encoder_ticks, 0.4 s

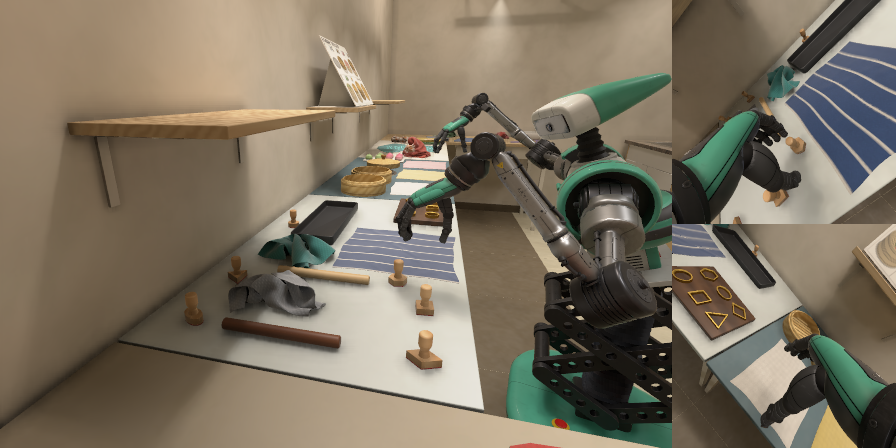R joints 109 68 -49 87 96 -93 -12, 579 -367 192, 0 0 -100, 84 54 0, 96, tips 15 -12 123, 21 106 124, 4 106 125, -13 107 122, -28 104 102. L joints 15 69 48 117 75 -100 14, 458 461 120, -1 0 -100, -100 -7 1, 57, tips 15 -11 124, 21 -83 126, 4 -83 125, -12 -83 122, -27 -87 109. Torso joints 80. Base. Camera 279 1215 406, 44 -83 -33, -88 -47 0
3292,2822,1489,3034,3136,993,1907,96,15,-12,123,21,106,124,4,106,125,-13,107,122,-28,104,102,2221,2830,2599,3381,2905,905,2204,57,15,-11,124,21,-83,126,4,-83,125,-12,-83,122,-27,-87,109,80,0,0,2048

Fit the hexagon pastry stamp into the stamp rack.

3292,2822,1489,3035,3136,993,1907,96,15,-12,123,21,106,124,4,106,125,-13,107,122,-28,104,102,2211,2870,2499,3316,2860,1021,2226,46,15,-13,124,21,-80,125,4,-80,125,-12,-81,122,-27,-83,109,80,0,0,2048
